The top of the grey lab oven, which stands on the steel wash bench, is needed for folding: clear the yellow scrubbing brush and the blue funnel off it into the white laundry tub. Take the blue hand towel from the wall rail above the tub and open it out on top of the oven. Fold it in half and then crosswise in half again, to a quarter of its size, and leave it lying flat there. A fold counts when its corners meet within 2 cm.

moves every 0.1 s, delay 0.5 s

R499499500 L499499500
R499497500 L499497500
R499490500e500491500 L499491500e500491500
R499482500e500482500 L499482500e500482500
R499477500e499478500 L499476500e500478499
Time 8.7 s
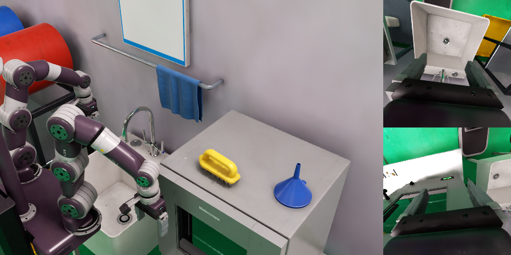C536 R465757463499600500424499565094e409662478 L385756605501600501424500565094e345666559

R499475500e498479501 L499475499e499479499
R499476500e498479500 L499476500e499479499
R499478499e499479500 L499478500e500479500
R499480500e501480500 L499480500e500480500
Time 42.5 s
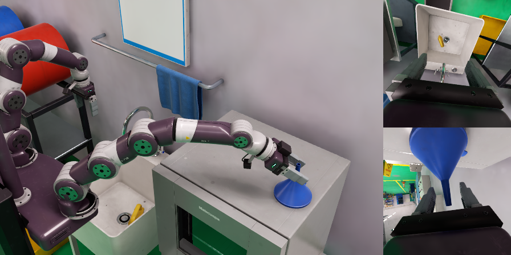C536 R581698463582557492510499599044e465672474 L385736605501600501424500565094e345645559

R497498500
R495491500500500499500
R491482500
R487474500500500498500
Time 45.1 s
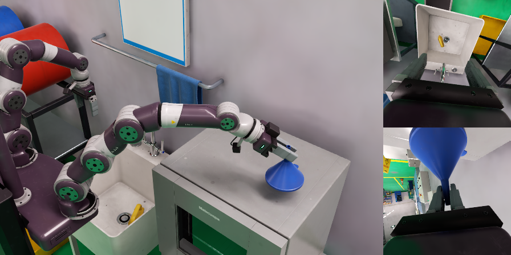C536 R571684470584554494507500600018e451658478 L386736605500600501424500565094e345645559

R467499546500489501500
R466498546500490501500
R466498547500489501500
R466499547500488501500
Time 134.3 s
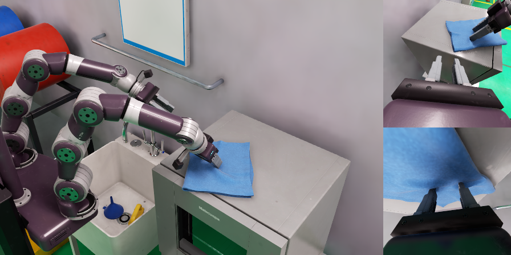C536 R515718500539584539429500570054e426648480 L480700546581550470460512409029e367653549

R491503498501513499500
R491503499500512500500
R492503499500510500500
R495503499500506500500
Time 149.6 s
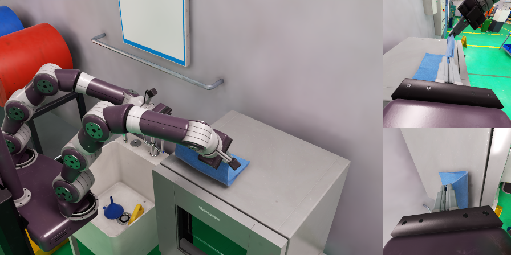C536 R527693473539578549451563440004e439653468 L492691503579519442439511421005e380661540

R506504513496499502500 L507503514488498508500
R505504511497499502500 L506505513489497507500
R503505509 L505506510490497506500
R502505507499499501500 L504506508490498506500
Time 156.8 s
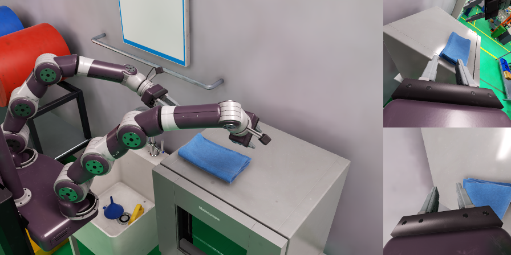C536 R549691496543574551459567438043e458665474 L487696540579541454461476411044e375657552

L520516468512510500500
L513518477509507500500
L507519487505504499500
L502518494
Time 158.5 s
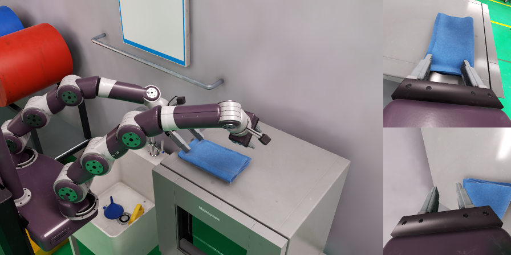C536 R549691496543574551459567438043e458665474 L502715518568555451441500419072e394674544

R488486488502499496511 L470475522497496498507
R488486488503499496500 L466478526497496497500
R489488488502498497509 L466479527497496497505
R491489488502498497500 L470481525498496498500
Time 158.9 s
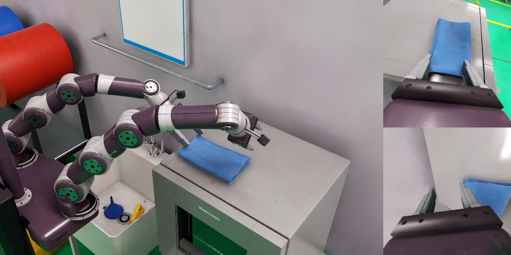C536 R548688493545572553461569439070e455662473 L501706519567556452442500419080e392671545

R493490489502499497504 L475484521498496499500
R495493492501500498500 L481489515498497499500
R496495495501500499500 L487492509
L492495505500499500500
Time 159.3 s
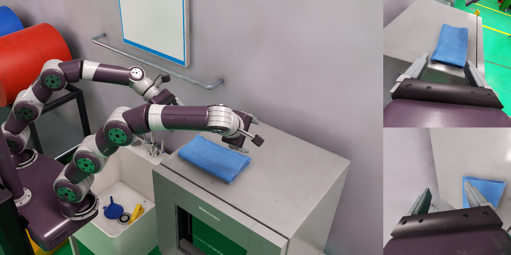C536 R543683488548567557466573441090e450659470 L488696531573550454447498415092e377658548

hold
R498499500
hold
hold
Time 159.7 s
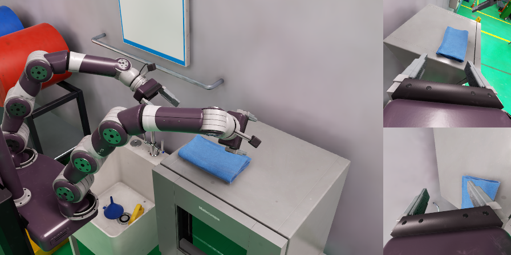C536 R541680485549564559469576442094e448658468 L480691538576547456451497413092e368653550

hold
hold
hold
hold
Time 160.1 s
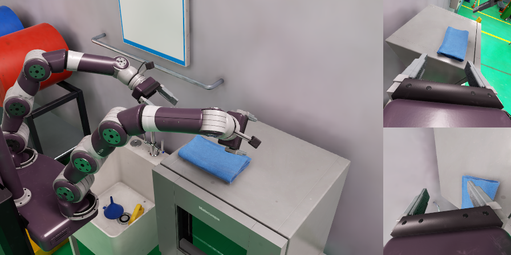C536 R542680484549564559469576442094e448658468 L479691538576548456452496412092e368653550

hold
hold
hold
hold
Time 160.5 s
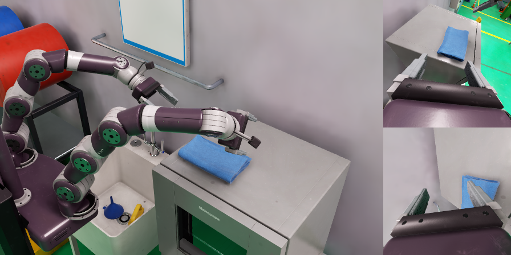C536 R541680484549564559469576442094e448658468 L479691538576548456452497412092e368653550

hold
hold
hold
hold
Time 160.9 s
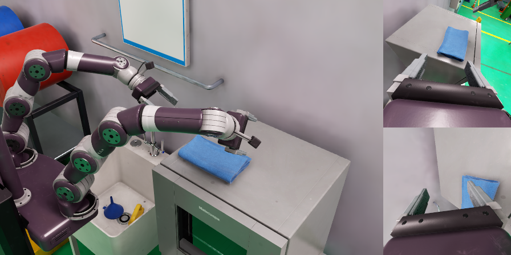C536 R541680485549564559469576442094e448658468 L479691538576548456452497412092e368653550

done
